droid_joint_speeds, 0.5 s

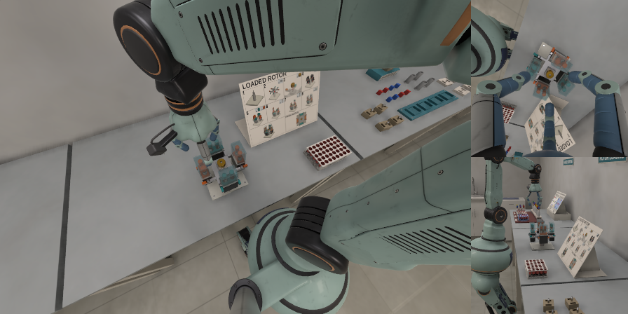R joints -34 -13 117 -5 69 36, 270 168 323, 3 0 -100, 100 0 3, 70, tips 0 -43 147, 37 21 147, -37 22 147. Torso joints 291. Base. Camera 32 182 665, 45 -21 -87, -42 -91 0

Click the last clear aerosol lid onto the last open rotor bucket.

done
